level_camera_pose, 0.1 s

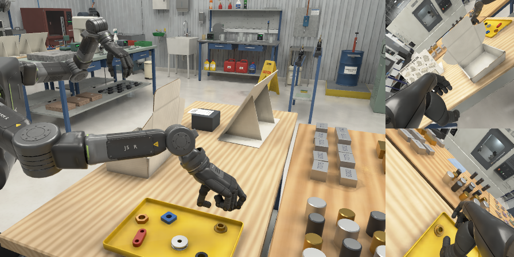R 75 473 648, 0 100 0, 99 0 -15, 30, tips 16 16 107, 16 78 108, 6 44 74, -10 40 66, -21 39 60. L -319 255 1307, 0 100 0, -92 0 40, 50, tips 14 -14 124, 21 -79 125, 4 -79 125, -12 -80 121, -27 -82 109. Base. Camera 538, 0 36 93, 100 -1 0
R519618412500600500599500485030t500500500i500500500m500500500r500500500l500500500 L420564577500600500408500540050t500500500i500500500m500500500r500500500l500500500 B500500500

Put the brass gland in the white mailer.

R519623412500600500599500485029l499500499
